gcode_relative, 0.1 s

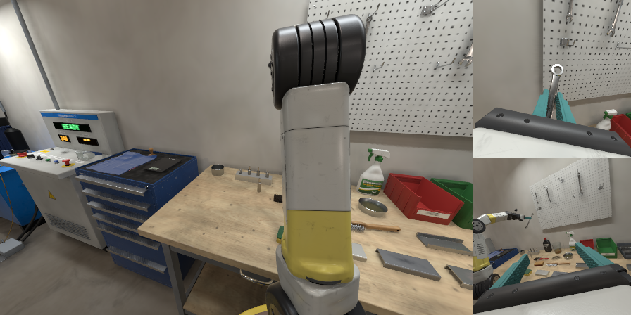R 455 -269 439, 34 94 -7, 94 -34 -2, 110. L 523 671 556, 82 48 -29, 46 -87 -16, 19. Camera -95 83 540, 42 83 -37, 89 -45 0

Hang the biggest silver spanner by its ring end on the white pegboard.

T2 G91 G1 X15.5 Y-0.8 Z17.1 A0.7 B-1.2 C0.2 S0.0
